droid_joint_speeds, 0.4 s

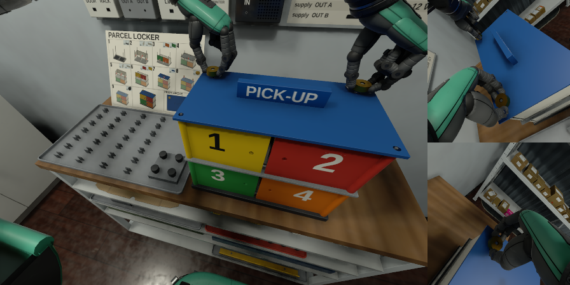R joints 142 20 -124 89 105 -106 134, 514 -162 292, 0 -1 -100, 10 -99 1, 19, tips 15 29 124, 24 64 125, 5 62 125, -10 42 56, -22 42 51. L joints 120 46 -98 83 134 -78 -55, 520 134 292, 0 0 -100, 3 100 0, 19, tips 15 -29 124, 24 -64 125, 6 -62 125, -10 -43 56, -22 -42 51. Torso joints 228. Base. Head 15 40. Camera 144 23 477, 64 20 -74, 26 -96 -4

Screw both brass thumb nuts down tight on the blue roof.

[-0.01, -0.02, 0.00, -0.05, 0.04, -0.04, 0.08, 0.95, 0.000, 0.000, 0.000, -0.002, -0.003, 0.000, 0.000, 0.000, 0.000, 0.000, 0.000, 0.000, 0.000, 0.000, 0.000, -0.12, -0.25, 0.11, -0.38, 0.09, -0.48, -0.63, 0.95, 0.000, 0.000, 0.000, 0.000, 0.000, 0.000, 0.000, 0.000, 0.000, 0.000, 0.000, 0.000, 0.000, 0.000, 0.000, 0.000, 0.000, 0.000, 0.000, 0.00, 0.00]
